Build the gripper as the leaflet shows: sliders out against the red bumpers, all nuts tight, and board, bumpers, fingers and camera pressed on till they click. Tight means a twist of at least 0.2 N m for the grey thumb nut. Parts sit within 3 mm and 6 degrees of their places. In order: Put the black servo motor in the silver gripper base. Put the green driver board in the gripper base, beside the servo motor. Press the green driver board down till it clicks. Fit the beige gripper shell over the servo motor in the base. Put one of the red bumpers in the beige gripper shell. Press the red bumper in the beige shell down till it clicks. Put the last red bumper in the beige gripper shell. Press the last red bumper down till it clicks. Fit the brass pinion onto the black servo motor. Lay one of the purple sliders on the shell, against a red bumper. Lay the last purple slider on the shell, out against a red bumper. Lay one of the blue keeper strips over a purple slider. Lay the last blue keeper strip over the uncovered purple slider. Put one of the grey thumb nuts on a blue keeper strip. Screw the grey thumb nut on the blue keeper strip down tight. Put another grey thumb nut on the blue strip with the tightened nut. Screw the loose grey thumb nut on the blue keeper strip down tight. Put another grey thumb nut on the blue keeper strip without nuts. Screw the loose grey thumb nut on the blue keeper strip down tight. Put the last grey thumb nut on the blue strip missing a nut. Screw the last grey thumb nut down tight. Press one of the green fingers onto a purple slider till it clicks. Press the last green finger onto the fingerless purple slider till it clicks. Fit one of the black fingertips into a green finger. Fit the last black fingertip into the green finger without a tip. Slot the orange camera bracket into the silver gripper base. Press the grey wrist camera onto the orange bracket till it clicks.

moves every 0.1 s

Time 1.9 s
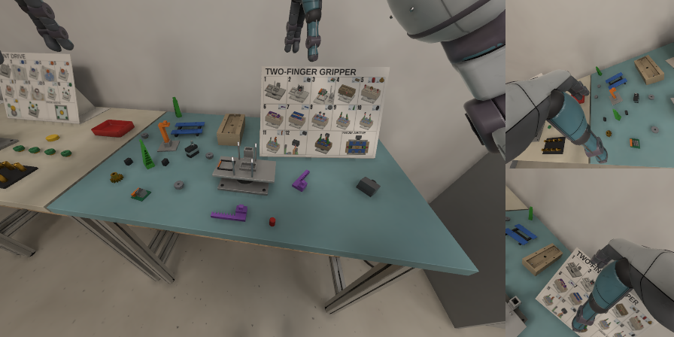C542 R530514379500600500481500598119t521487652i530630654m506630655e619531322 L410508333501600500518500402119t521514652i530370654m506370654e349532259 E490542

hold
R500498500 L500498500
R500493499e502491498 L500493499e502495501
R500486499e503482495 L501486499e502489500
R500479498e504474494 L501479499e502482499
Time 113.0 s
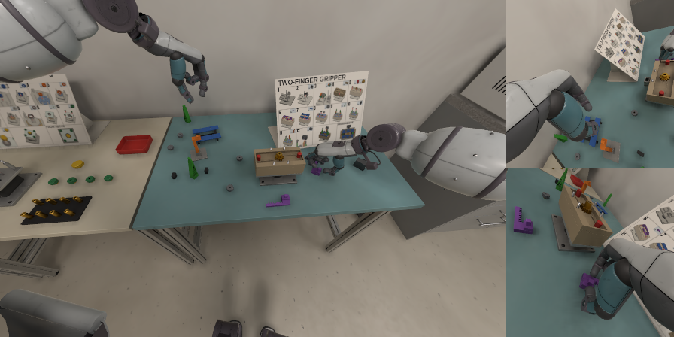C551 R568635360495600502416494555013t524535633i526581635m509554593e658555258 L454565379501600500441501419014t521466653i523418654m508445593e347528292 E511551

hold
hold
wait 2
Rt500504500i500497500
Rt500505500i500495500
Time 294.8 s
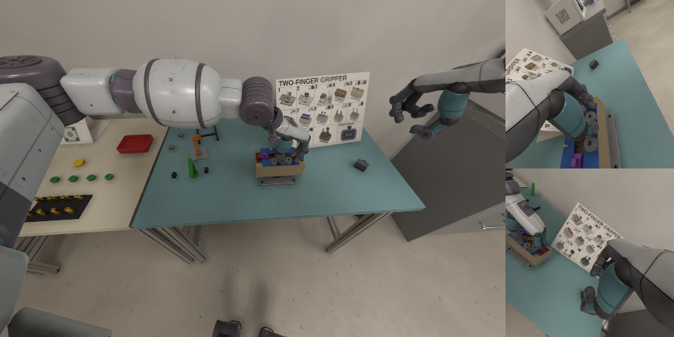C551 R595565337500600500473500596014t524534633i526582635m509554593e670531221 L531607350501600500411501455027t522466653i534419654m509419655e393541332 E511551

L501501500501457500500e514562500
L501500500502453500500
L501501500502449500500
L501500500502460501500
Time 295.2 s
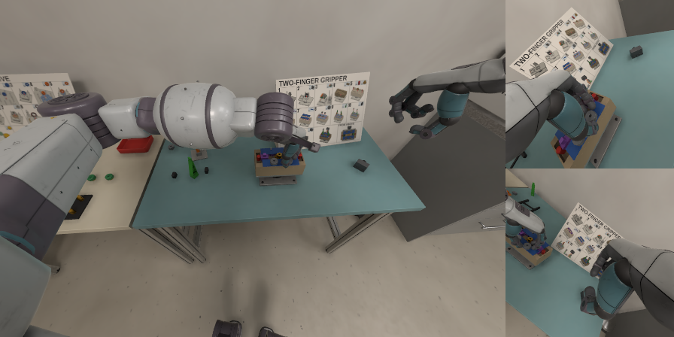C551 R595565338500600500473500596014t524534633i526582635m509554593e670531221 L531608350502600500457501410027t522466653i534419654m509419655e401560334 E511551

L502500499502479501500
hold
hold
hold
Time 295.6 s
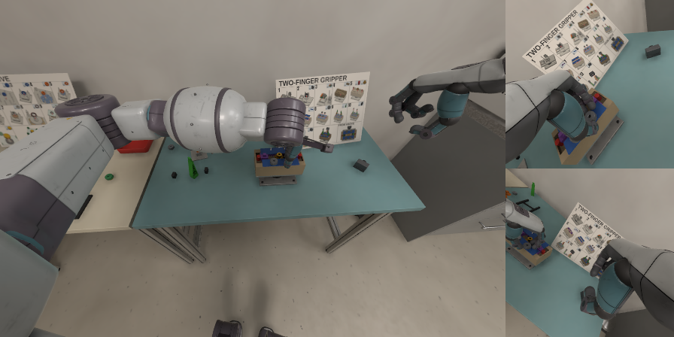C551 R595565338500600500473500596014t524534633i526582635m509554593e670531221 L532608350501600501466501406027t522466653i534419654m509419655e407562336 E511551

hold
hold
Lt500496500i500503500m500504500
L500500501500501500500t500495500i500504500m500505500
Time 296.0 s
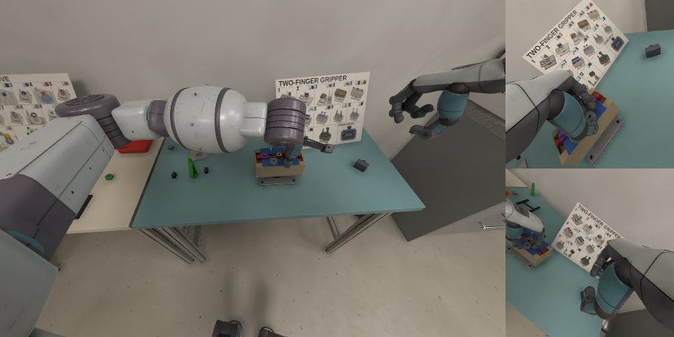C551 R595565338500600500473500596014t524534633i526582635m509554593e669531221 L532608350500600501466502406024t522464653i534420654m509420655e407562336 E511551

Li500505500m500505500
L499500500500504500500t500501500i500505500m500501500
L499501500499521500500t500495499i500501500m500503499
L499501500499539500500t501486496i499505498m500507497
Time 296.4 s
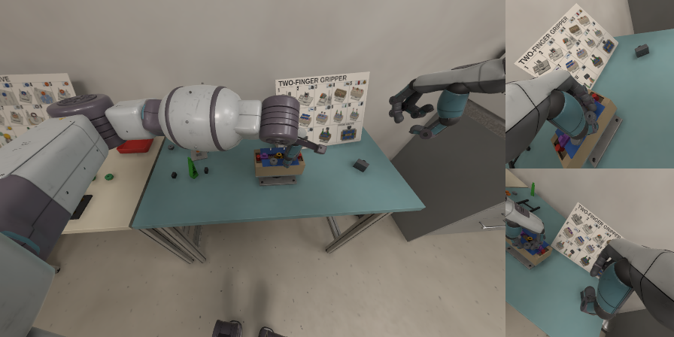C551 R595565338500600500473500596014t524534633i526582635m509554593e669531221 L531608350500600501449501414020t522463653i534424655m509423655e404561335 E511551

L498500501500548499500t501477493i498508497m499511495e463486487
L498500500499548499500t501476492i498509496m499511495e470473492
L499500501499545499500i499510497e480455497
L500500502499540499500t500479493e491451501
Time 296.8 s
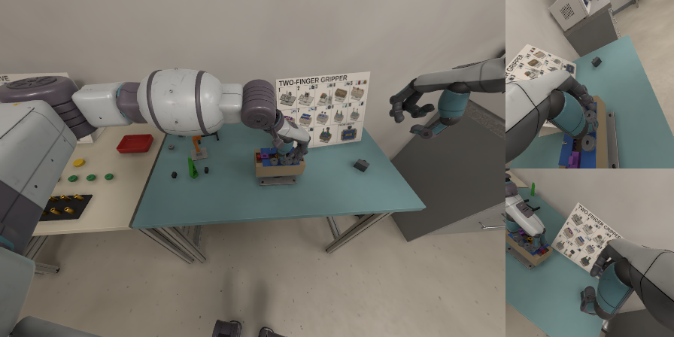C551 R595565338500600500473500596014t524534633i526582635m509554593e670531221 L531608350501600501407501462016t523460653i534424654m508424654e393551332 E511551

L500500502499536499500m500511496e498463502
L500500502498534499500t499479493e506483504
L500500502498534499500
L500500501498535499500t499480494i498509497m500510496
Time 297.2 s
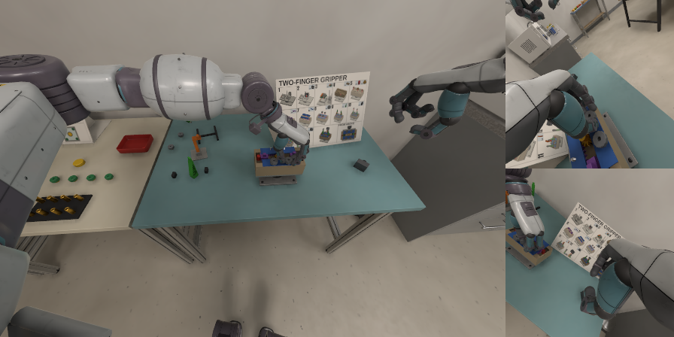C551 R595565337500600500473500596014t524534633i526582635m509554593e670531221 L531608350502600500400502509016t524460653i534425654m508424654e394541333 E511551

L501500501499535499500t498481494
L501500501499538500500t498482494i498508497e527516510
L501500501499544501500m500509496
L502501501499550501500t498483494e546511515
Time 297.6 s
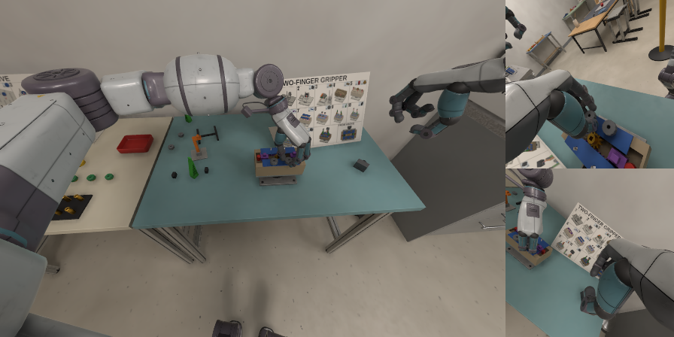C551 R595565338501600500473500596014t524534633i526582635m509554593e670531221 L531608350503600499421503561016t523460653i534424654m508423654e403548337 E511551

L502501501499554501500t498483495
L502501501500558501500e563501516
L503501500500560501500t498482494
L503500500500556502500e561493510
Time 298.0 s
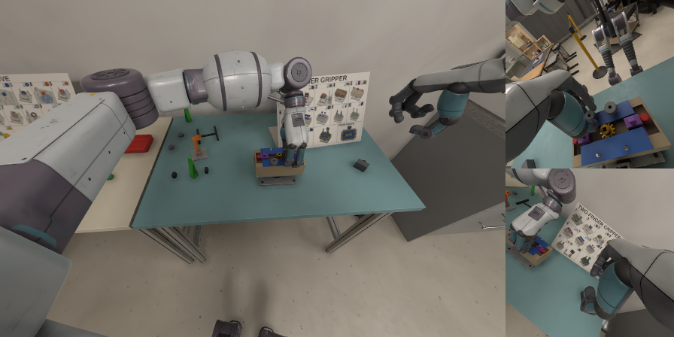C551 R595565338501600500473500596014t524534633i526582635m509554593e670531221 L531608350503600497488503599016t523461653i534424654m509424654e425551343 E511551

L503501500500537502500
hold
L501500499500503502500t498481494i498509497m500510496
hold
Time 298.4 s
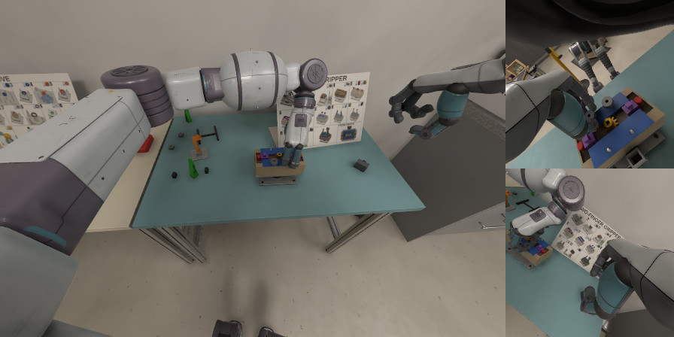C551 R595565338500600500473500596014t524534633i526582635m509554593e670531221 L532608351501600497510503599016t523460653i534424654m509423654e436549344 E511551

hold
Lt499490497i499505499m500505498
L501500499500499500500t500500499i501500500m499500500
Lt500501500i500499500m500499500
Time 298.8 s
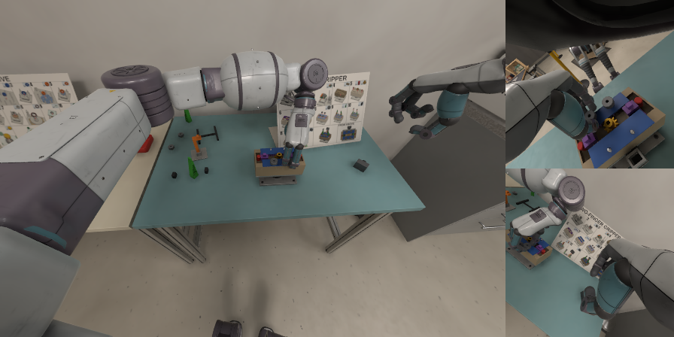C551 R595565338500600500473500596014t524534633i526582635m509554593e670531221 L532608351500600497509503600019t523462653i534423654m509423654e436549344 E511551

L501501499500495500500m500499500
L501500499500477500500t499500500i499499500m500499500e479501498
L500499500500457500500t499500500i500499500m500498500
L498498500500445500500t499501500i500497500m500498500e442503490
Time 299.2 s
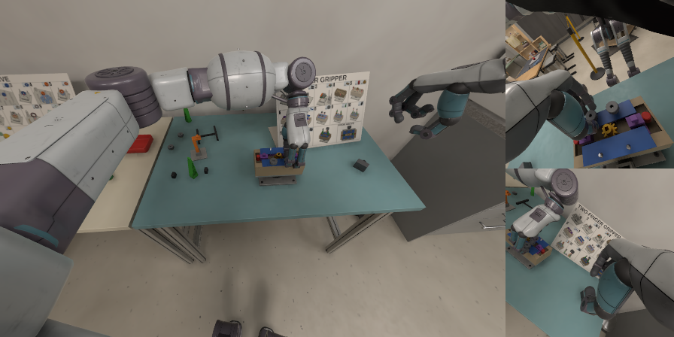C551 R595565337500600500473500596014t524534633i526582635m509554593e669531221 L532608350500600497471502596023t522464653i534421654m509421654e427550343 E511551

L498498500500442499500m500498500e438499487
L498498500500443499500
L499498500500446498500i500501500m500499500e444491483
L500499499501452498500i500501500
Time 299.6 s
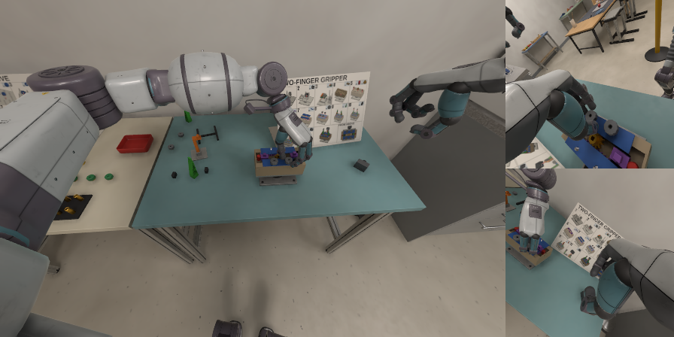C551 R595565337500600501473500596014t524534633i526582635m509554593e670531221 L532607351500600498412501548024t522464653i534420654m509419654e406548338 E511551

L500499499501459498500t500501500i500499500m500499500e464482487
L499500499500463498500
L499499500501464498500
L499500499501465499500e484494493
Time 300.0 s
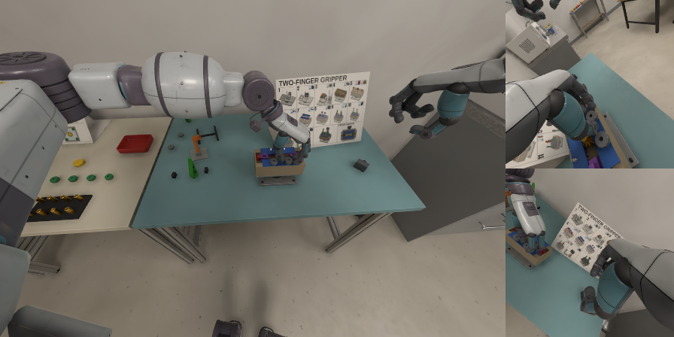C551 R595565338500600500473500596014t524534633i526582635m509554593e670531221 L531607351502600499400502498026t522465653i534419654m509419654e395540334 E511551

L500500498501466499500e489514494
L500500498501466499500e492533494
L500500499501463500500e500548495
L501501500501459500500e511558497
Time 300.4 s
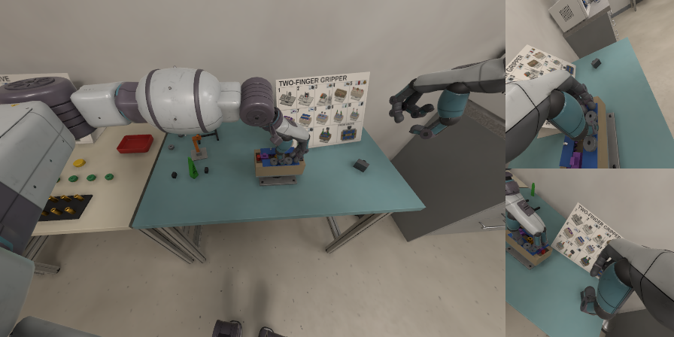C551 R595565338500600500473500596014t524534633i526582635m509554593e670531221 L531607350502600499413501451026t522465653i534419654m509419654e392551331 E511551

L501501500501454500500e522552501
L501501500502450500500
L501500500502451501500
L502500500502467501500
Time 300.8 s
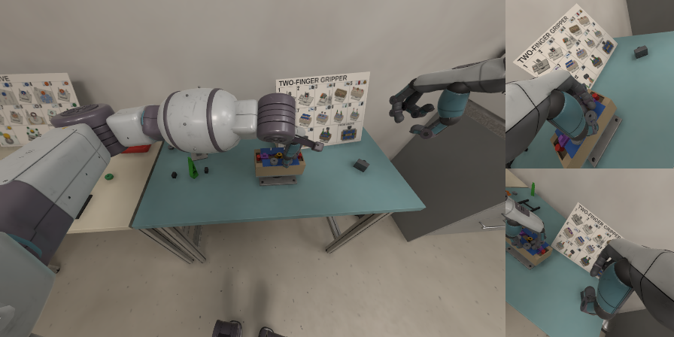C551 R595565337500600500473500596014t524534633i526582635m509554593e669531221 L531608350502600499461500408026t522465653i534419654m509419654e403566333 E511551

hold
L499501500501497502500
L498501500
hold
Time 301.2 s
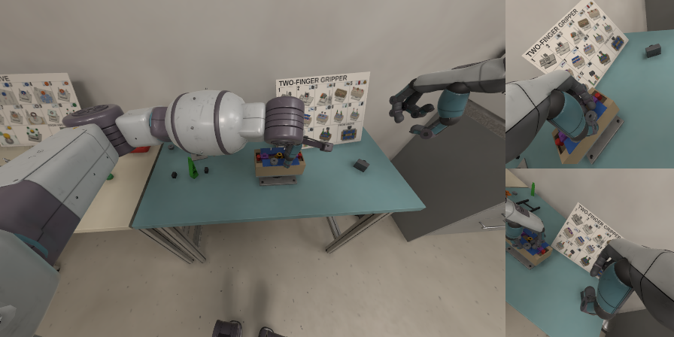C551 R595565337500600500473500596014t524534633i526582635m509554593e670531221 L531608350501600501466501406026t522465653i534419654m509419654e407567335 E511551

Lt500497500i500502500m500503500
Lt500495500i500504500m500504500
L501500500500501500500m500504500
Lt500501500i500504500m500504500
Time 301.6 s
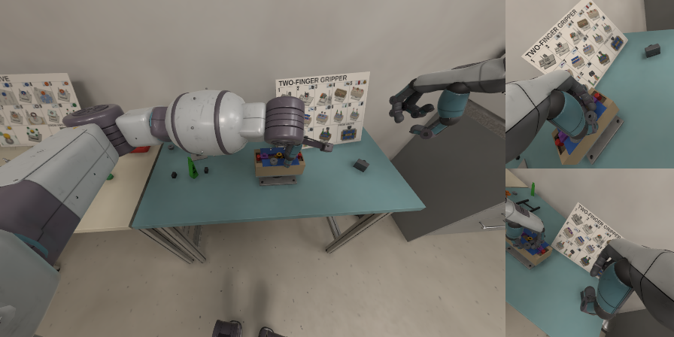C551 R595565337500600500473500596014t524534633i526582635m509554593e669531221 L531608350500600501465501406021t521464654i534422654m509422654e407567335 E511551

L500500501500513500500i500504500m501500500e487494497
L500501500500532500500m500499500
L499500500500546500500i500504500e461485488
L498500500499549499500t500495499i500501500m500502499e465480489
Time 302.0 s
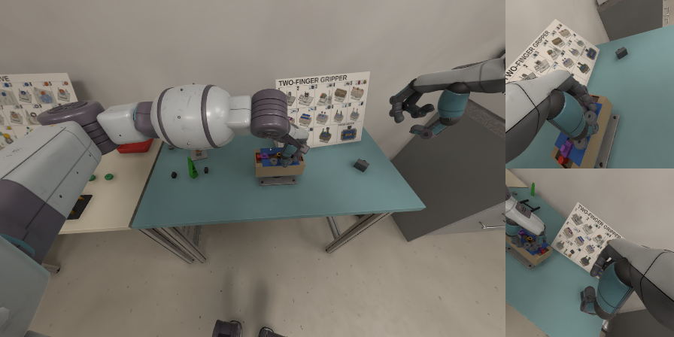C551 R595565337500600500473500596014t524534633i526582635m509554593e670531221 L532608350500600501428501431021t522465653i534425655m509422654e399564332 E511551

L498499500499548499500t501485496i499505498m500507497e473463495
L499501500498544499500t502476493i498510496m500511496e484451501
L499500501498539499500t502475492i497513495m499513495e494459503
L500499501498536498500
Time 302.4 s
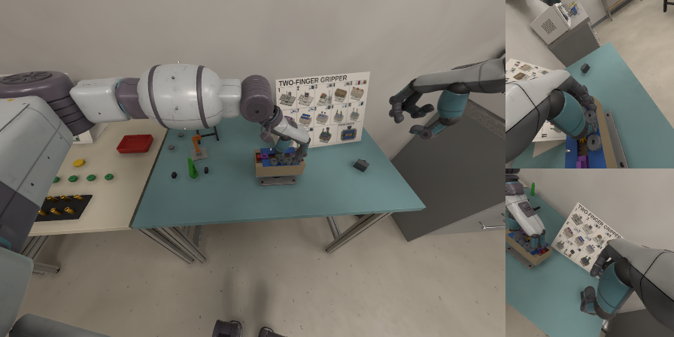C551 R595565338500600500473500596014t524534633i526582635m509554593e669531221 L531608350501600501402501482016t523461653i534425654m509424654e392548332 E511551

L500499501498536498500e508499504
L500500501498537499500e515502507
L500500501499538500500t501476492
L500500501499541500500
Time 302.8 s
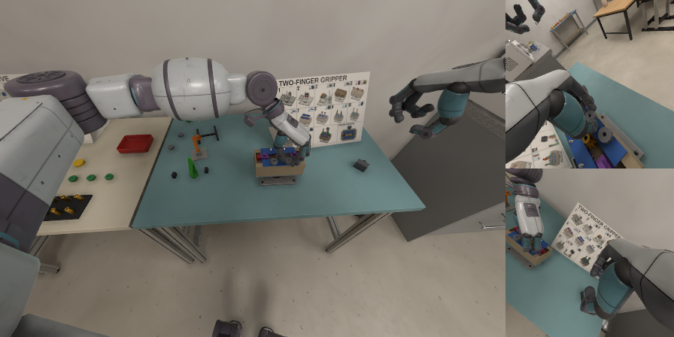C551 R595565338500600500473500596014t524534633i526582635m509554593e670531221 L531608350502600499406502533016t523461653i533424654m508424654e397549334 E511551

L500500501499546500500e537513513
L501500501499551500500
L501500501499555501500e557504517
L501500501499558501500
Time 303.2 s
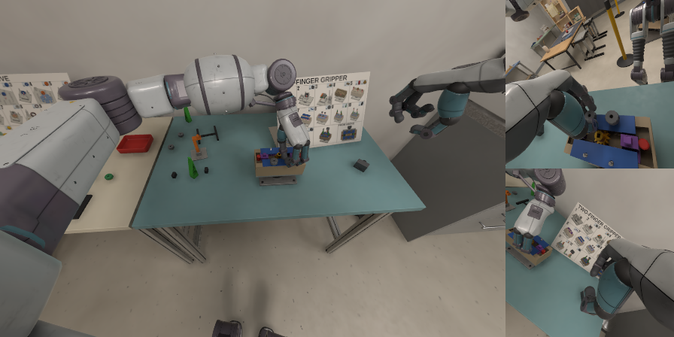C551 R595565337501600500473500596014t524534633i526582635m509554593e670531221 L531608350502600498451503587016t523461653i533424654m508424654e414553340 E511551

L502500501500560501500e566495514
L502500500500555501500t499477492
L501500500500535502500
hold
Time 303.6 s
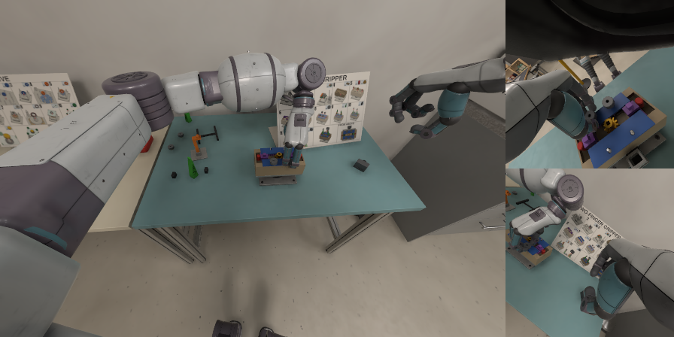C551 R595565337500600500473500596014t524534633i526582635m509554593e669531221 L531608350501600497510503599016t523461653i533424654m508424654e434552344 E511551

hold
hold
Lt499478493
Lt500489497i499506498m500505498
Lt501500500i500499500m500501500
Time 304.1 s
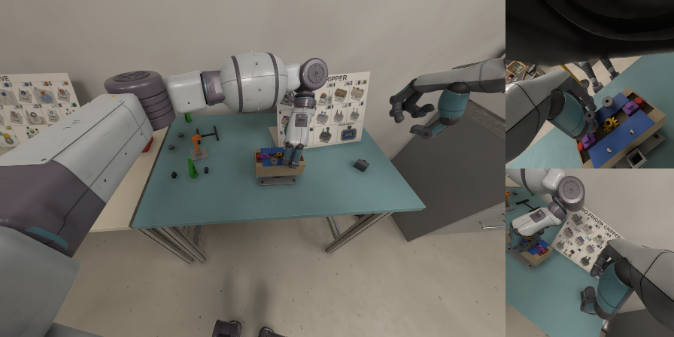C551 R595565337500600500473500596014t524534633i526582635m509554593e669531221 L532608350500600497510503599017t522461653i533424654m508424654e435552344 E511551

L500500500500499500500t500501500m500499500
L500500500500495500500
L500500500500477500500t499500500i500499500m500499500e479499498
L500499500500457500500t499501500m500499500
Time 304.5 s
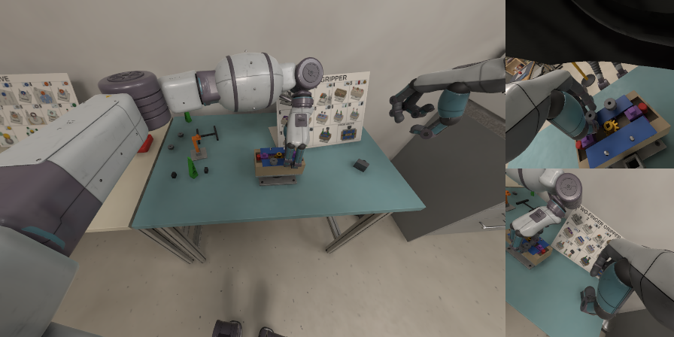C551 R595565337500600500473500596014t524534633i526582635m509554593e669531221 L532608350500600498490502599021t522464653i534422655m508422654e432552343 E511551

L498498500500445500500t500502500i500497500m500497500e443502490
L497498499500442499500t500502499
L498498500501443498500e438496484
L499499499501446498500i500499500m500499500
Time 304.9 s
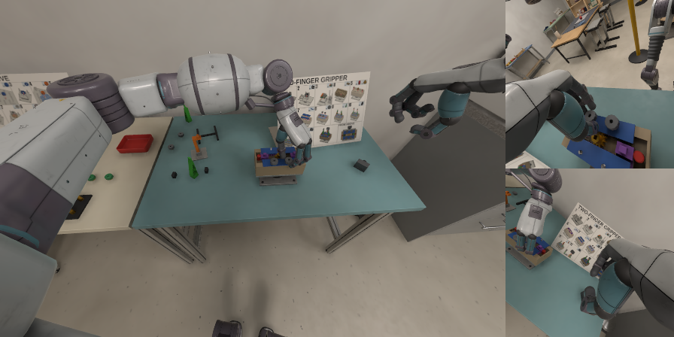C551 R595565337500600500473500596014t524534633i526582635m509554593e670531221 L532607351500600499422501563025t522465652i534419655m508420654e411552339 E511551

L499498499500452498500t499500501i500499500m500499500e453487484
L500499499500458497500m501499500e464482487
L500499500501462498500e472475490
L499501499501464498500
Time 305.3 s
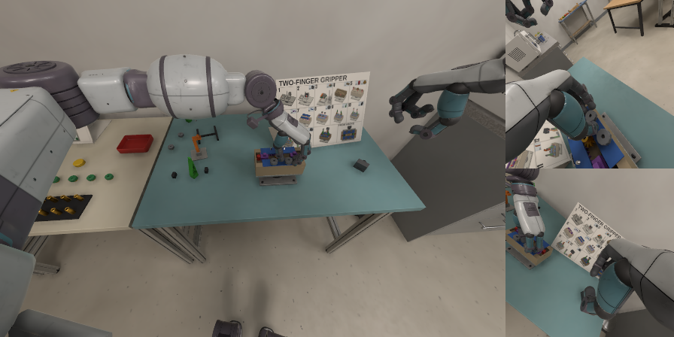C551 R595565337500600500473500596014t524534633i526582635m509554593e670531221 L531607351501600499400501510026t521465653i534419655m509419654e396544334 E511551

L499499499501466499500e484494493
L500500498501467499500e490515494
L500500499501466499500e494534494
L501501499501462499500e503549495
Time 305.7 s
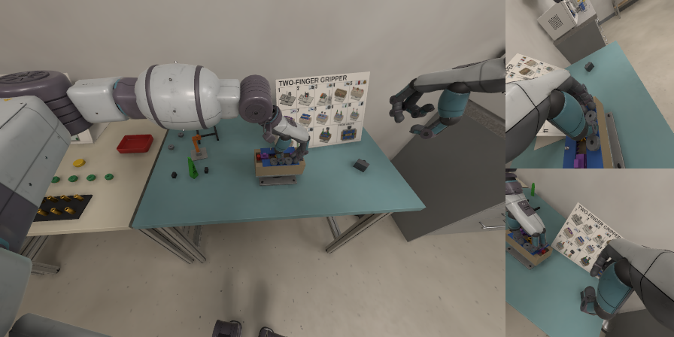C551 R595565337500600500473500596014t524534633i526582635m509554593e670531221 L531607350502600499407501463026t521465653i534419655m509419654e392548332 E511551

L501501500501457500500e513563496
L501500500502461500500e520559497
L500499501502476500500
hold
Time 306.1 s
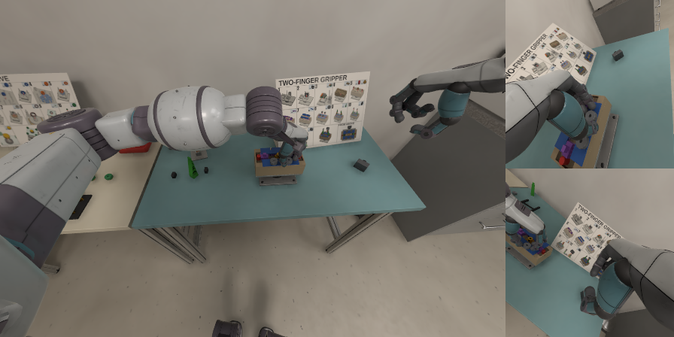C551 R595565337500600500473500596014t524534633i526582635m509554593e669531221 L531607350502600500431501428026t521465653i534419655m509419654e397568330 E511551

hold
hold
hold
L501500500500500500500
Lt500496500i500503500m500502500
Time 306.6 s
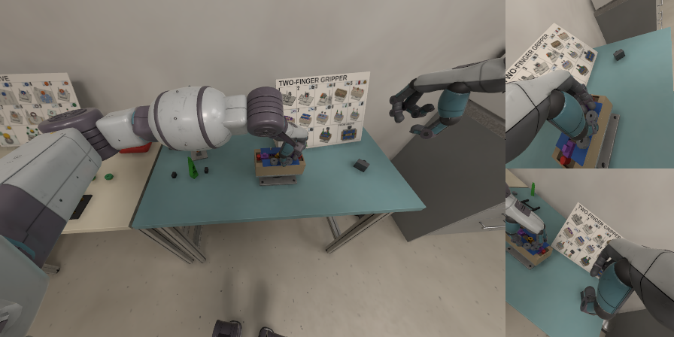C551 R595565337500600500473500596014t524534633i526582635m509554593e670531221 L531607350501600501431502428026t521465653i534419655m509419654e397568330 E511551

Lt500494500i500505500m500504500
L500501500500501500500m500504500
Lt500500499i500505500m500504500
L500501500500508500500i500500499m500505500
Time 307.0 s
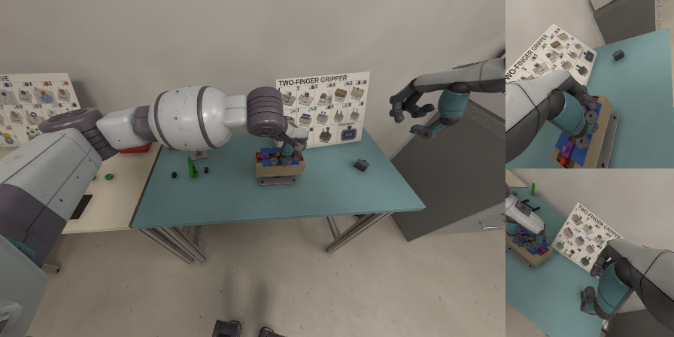C551 R595565337500600500473500596014t524534633i526582635m509554593e670531221 L531607350501600501430502428021t521463654i534422655m509422654e397568330 E511551

L500501501500524500500t501489498i499504499m499503499
L500501501500538500500t502479495i499508498m499506497e483476498
L499501500499542500500t503470491i498513496m499510495e486463502
L499500501499540499500t502471490e494464504
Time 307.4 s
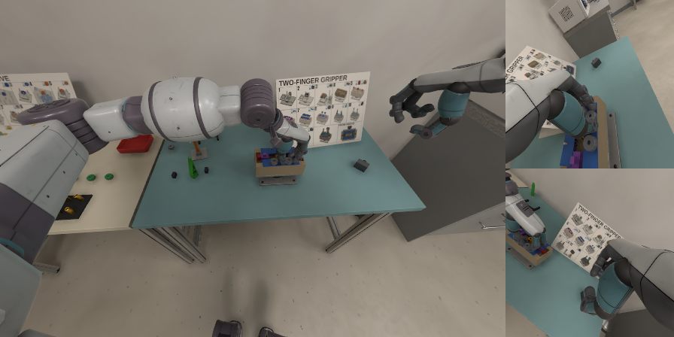C551 R595565337500600501473500596014t524534633i526582635m509554593e670531221 L531608350501600501407501464015t522459653i534424655m508424654e393560330 E511551

L500501502499537499500i498514495m500512495
L501501502499537499500
L501501502499539500500
L501501501499540500500
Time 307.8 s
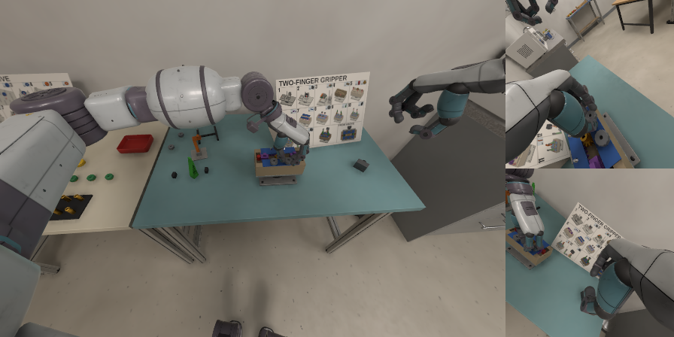C551 R595565338500600500473500596014t524534633i526582635m509554593e670531221 L531608351503600500401503516015t522459653i535424654m509424654e395557332 E511551

L502501501499543501500e534508513
L502502500499548501500
L502502500499554501500e553503517
L501502499499558501500
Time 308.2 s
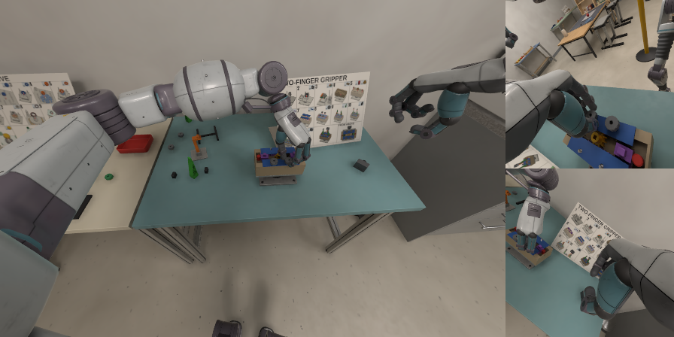C551 R595565337501600500473500596014t524534633i526582635m509554593e670531221 L531608351503600499431503572015t524460653i535423655m508425654e411560337 E511551

L501502499499560502500t499473490i497515495m500510496e564495516
L500502498500560502500
L499502498500550502500t494473490m500507497e551484510
L498502499500528502500
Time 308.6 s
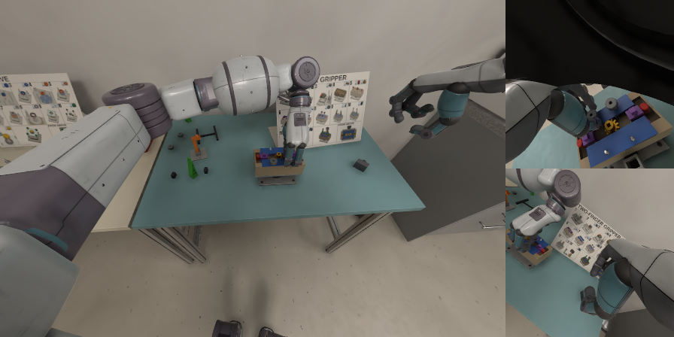C551 R595565337500600500473500596014t524534633i526582635m509554593e669531221 L532608350503600497501503600014t531460653i534422655m508429652e432557343 E511551

L497501500500510502500t489473490i497517494m501503498
hold
Lt487473490
Lt494479493i498514496m501503499
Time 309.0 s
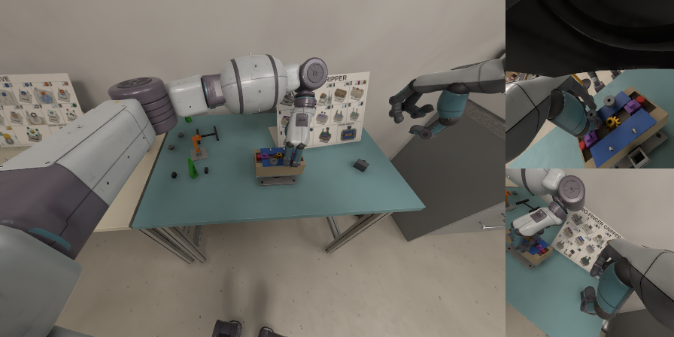C551 R595565338500600500473500596014t524534633i526582635m509554593e669531221 L532608350502600497509503600014t531459653i534421655m508429652e436555343 E511551

Lt495492498i499506499m500501500
Lt500501500i500501500m499500500
L496502499501500501500i500500499m500499500
Lt500501500i500499500m500499500
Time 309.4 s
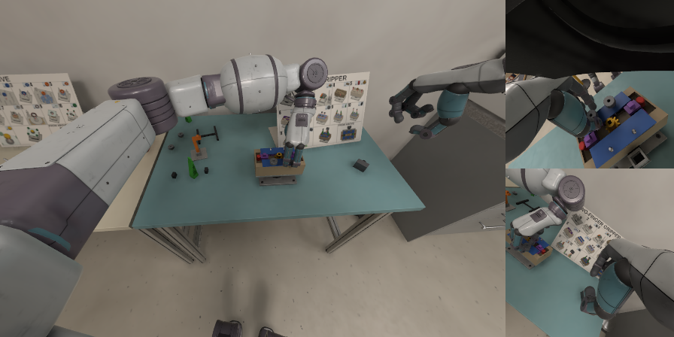C551 R595565338500600500473500596014t524534633i526582635m509554593e669531221 L532608350501600497509503600016t531461654i534421655m507429652e435555343 E511551

L497501500500499501500m501498500
L498501501500497501500t499502500i500497500m500496500
L498501500500480501500t497504500i500497500m501492501e481502498
L497500500500460500500t493505499i500498499m501490501
